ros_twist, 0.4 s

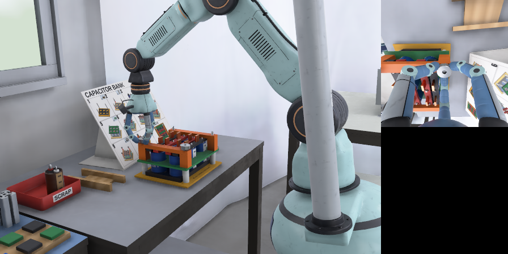R 517 -30 128, 0 1 -100, 86 -52 0, 23, tips 0 -20 145, 17 10 146, -17 10 146. Base. Camera -218 948 493, 48 -84 -26, -87 -49 -2

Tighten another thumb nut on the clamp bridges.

twist: {linear: {x: -0.001, y: 0.000, z: -0.001}, angular: {x: 0.01, y: 0.01, z: -2.03}}
gripper: {position: 0.009}
thumb: {thumb_x: 0.000, thumb_y: 0.000, thumb_z: 0.000}
index: {index_x: 0.000, index_y: 0.000, index_z: 0.000}
middle: {middle_x: 0.000, middle_y: 0.000, middle_z: 0.000}
cmd_vel: {linear: {x: 0.000, y: 0.000}, angular: {z: 0.000}}
